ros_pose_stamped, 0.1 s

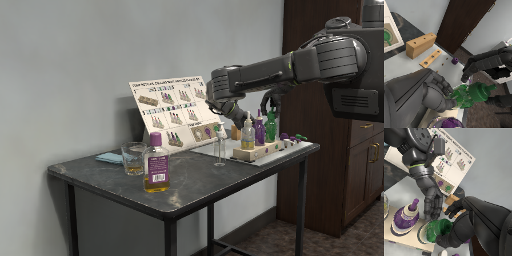R 439 -135 148, 2 6 -100, 97 -25 1, 45, tips 12 10 104, 20 67 105, 5 67 105, -8 33 54, -18 33 50. L 466 -113 99, -85 -32 -42, -50 74 45, 13, tips 13 -26 105, 17 -51 105, 4 -53 106, -11 -53 102, -23 -55 92. Base. Camera -310 1153 397, 65 -73 -20, -75 -66 -1
right_pose: {position: {x: 0.4392, y: -0.1349, z: 0.1478}, orientation: {x: -0.791, y: -0.610, z: -0.029, w: 0.018}}
right_gripper: {position: 0.0447}
right_thumb: {thumb_x: 0.0123, thumb_y: 0.0100, thumb_z: 0.1041}
right_index: {index_x: 0.0196, index_y: 0.0672, index_z: 0.1053}
right_middle: {middle_x: 0.0053, middle_y: 0.0674, middle_z: 0.1051}
right_ring: {ring_x: -0.0081, ring_y: 0.0331, ring_z: 0.0542}
right_little: {little_x: -0.0181, little_y: 0.0326, little_z: 0.0496}
left_pose: {position: {x: 0.4662, y: -0.1133, z: 0.0986}, orientation: {x: 0.359, y: -0.763, z: -0.044, w: 0.536}}
left_gripper: {position: 0.0133}
left_thumb: {thumb_x: 0.0127, thumb_y: -0.0261, thumb_z: 0.1047}
left_index: {index_x: 0.0175, index_y: -0.0513, index_z: 0.1050}
left_middle: {middle_x: 0.0036, middle_y: -0.0529, middle_z: 0.1055}
left_ring: {ring_x: -0.0109, ring_y: -0.0526, ring_z: 0.1018}
left_little: {little_x: -0.0232, little_y: -0.0548, little_z: 0.0917}
base: {forward: 0.0000, left: 0.0000, turn_left: 0.000}

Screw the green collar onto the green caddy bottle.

right_pose: {position: {x: 0.4392, y: -0.1350, z: 0.1480}, orientation: {x: -0.791, y: -0.611, z: -0.029, w: 0.018}}
right_gripper: {position: 0.0431}
right_thumb: {thumb_x: 0.0133, thumb_y: 0.0120, thumb_z: 0.1051}
right_index: {index_x: 0.0196, index_y: 0.0668, index_z: 0.1054}
right_middle: {middle_x: 0.0052, middle_y: 0.0671, middle_z: 0.1051}
right_ring: {ring_x: -0.0081, ring_y: 0.0341, ring_z: 0.0552}
right_little: {little_x: -0.0182, little_y: 0.0327, little_z: 0.0503}
left_pose: {position: {x: 0.4656, y: -0.1135, z: 0.0984}, orientation: {x: 0.359, y: -0.763, z: -0.045, w: 0.536}}
left_thumb: {thumb_x: 0.0128, thumb_y: -0.0267, thumb_z: 0.1044}
left_index: {index_x: 0.0175, index_y: -0.0515, index_z: 0.1051}
left_middle: {middle_x: 0.0036, middle_y: -0.0530, middle_z: 0.1056}
left_little: {little_x: -0.0233, little_y: -0.0551, little_z: 0.0917}
base: {forward: 0.0000, left: -0.0001, turn_left: 0.000}
